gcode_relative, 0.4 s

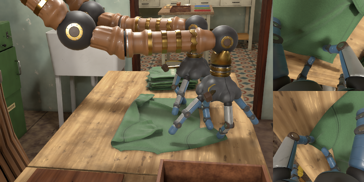R 801 -230 17, -4 -2 -100, -32 95 0, 42, tips 0 -32 175, 143 0 160, 0 29 173, -142 0 161. L 758 5 17, -2 2 -100, -86 51 3, 43, tips 0 32 177, 142 0 160, 0 -30 176, -144 0 160. Camera 611 -1205 500, -5 94 -34, 100 4 -3

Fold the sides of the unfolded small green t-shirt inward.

T1 G91 G1 X-2.8 Y1.2 Z0.2 A0.0 B0.0 C0.0 S14.2
T1 M100 (thumb) 0.0 -1.1 3.6
T1 M100 (index) -1.0 0.0 -0.1
T1 M100 (middle) 0.0 5.2 5.6
T1 M100 (ring) 0.4 0.0 0.0
T2 G91 G1 X-4.2 Y2.0 Z0.6 A0.0 B0.0 C0.0 S0.0
T2 M100 (thumb) 0.0 -15.5 -7.4
T2 M100 (index) -9.6 0.0 6.2
T2 M100 (middle) 0.0 18.8 -9.1
T2 M100 (ring) 10.6 0.0 7.2
